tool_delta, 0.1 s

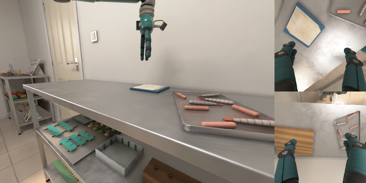R 359 -154 107, 0 100 0, -87 0 50, 126, tips 0 -75 146, 12 74 147, -12 74 147. L 38 -54 484, 0 100 0, 3 0 -100, 126, tips 0 75 145, 12 -74 147, -12 -74 147. Base. Head 30 12. Camera 959, 0 21 98, 100 0 0

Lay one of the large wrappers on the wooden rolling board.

R500500500 L504480518500500518500
